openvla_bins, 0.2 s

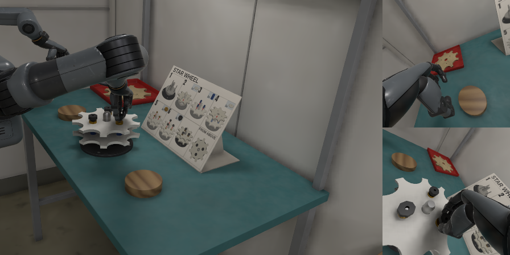R -265 -47 1362, -9 91 40, 18 -38 91, 24, tips 17 26 124, 25 65 125, 6 67 125, -14 43 56. L -555 -248 1574, 3 94 35, -53 31 -79, 21, tips 17 -21 107, 26 -72 109, 6 -44 75, -13 -41 66. Base. Camera 1539, 9 -91 -41

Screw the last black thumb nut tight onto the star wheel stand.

128 130 129 129 130 128 24 128 128 128 128 128 128 128 128 128 128 128 128 128 128 128 128 128 128 56 128 128 128 128 128 128 128 128 128 128 128 128 128 128 128
